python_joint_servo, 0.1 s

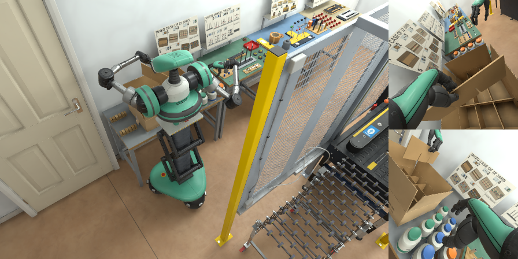R joints -48 24 73 119 107 -78 -59, 209 -490 343, 31 15 -94, 85 39 35, 65, tips 15 7 124, 24 87 125, 6 87 125, -10 40 66, -21 39 60. L joints 106 27 -100 103 103 -47 0, 409 -81 416, -1 1 -100, -27 96 1, 0, tips 15 -40 125, 24 -54 125, 6 -53 125, -10 -43 56, -22 -42 51. Torso joints 382. Base. Camera -1105 673 1765, 51 -38 -78, -59 -81 1
right.servo_j([-0.840, 0.412, 1.269, 2.077, 1.863, -1.362, -1.023])
right.gripper.move(0.065)
right.move_thumb(0.015, 0.007, 0.124)
right.move_index(0.024, 0.087, 0.125)
right.move_middle(0.006, 0.087, 0.125)
right.move_ring(-0.010, 0.040, 0.066)
right.move_little(-0.021, 0.039, 0.060)
left.servo_j([1.851, 0.471, -1.753, 1.800, 1.799, -0.828, -0.008])
left.gripper.move(0.000)
left.move_thumb(0.015, -0.040, 0.125)
left.move_index(0.024, -0.054, 0.125)
left.move_middle(0.006, -0.053, 0.125)
left.move_ring(-0.010, -0.043, 0.056)
left.move_little(-0.022, -0.042, 0.051)
torso.move(0.382)
base.move(0.000, 0.000, 0.000)

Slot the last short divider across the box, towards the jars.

right.servo_j([-0.840, 0.411, 1.269, 2.077, 1.865, -1.363, -1.024])
right.move_index(0.024, 0.086, 0.125)
right.move_middle(0.006, 0.088, 0.125)
left.servo_j([1.866, 0.267, -1.777, 1.684, 1.733, -0.780, 0.157])
left.gripper.move(0.001)
left.move_thumb(0.016, -0.056, 0.119)
left.move_index(0.022, -0.048, 0.123)
left.move_middle(0.005, -0.045, 0.121)
left.move_little(-0.021, -0.042, 0.051)
